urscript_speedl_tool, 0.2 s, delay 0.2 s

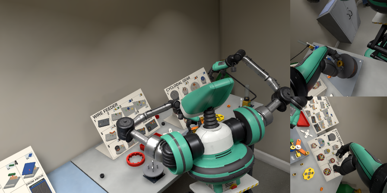R 345 832 1671, -6 95 32, -94 -16 30, 32, tips 15 23 124, 24 70 125, 6 70 125, -10 40 66, -22 39 60. L 166 1056 1454, 0 100 0, -100 0 -8, 18, tips 16 -31 124, 24 -64 126, 6 -64 125, -10 -42 56, -22 -42 51. Base. Camera 1169, -6 48 88, 99 12 0

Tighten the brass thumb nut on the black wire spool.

speedl(in_tool([0.000, 0.000, 0.000, 0.00, 0.00, 0.00]), a=5) # right
rq_move(169) # right
set_thumb([0.000, 0.000, 0.000]) # right
set_index([0.000, 0.000, 0.000]) # right
set_middle([0.000, 0.000, 0.000]) # right
set_ring([0.000, 0.000, 0.000]) # right
set_little([0.000, 0.000, 0.000]) # right
speedl(in_tool([-0.003, 0.000, 0.002, 0.03, -0.04, 2.19]), a=5) # left
rq_move(249) # left
set_thumb([-0.002, -0.011, -0.005]) # left
set_index([0.000, 0.000, 0.000]) # left
set_middle([0.003, 0.006, -0.001]) # left
set_ring([0.000, 0.000, 0.000]) # left
set_little([0.000, 0.000, 0.000]) # left
set_base([0.000, 0.000, 0.00])
